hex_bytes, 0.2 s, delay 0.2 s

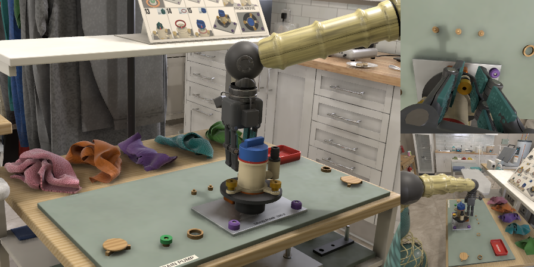R 106 424 1167, 1 100 0, 91 -1 41, 22. Camera 533, 1 30 95, 100 -3 0

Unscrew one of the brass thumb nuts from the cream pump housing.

7FF7D28007FA7FE555DA2
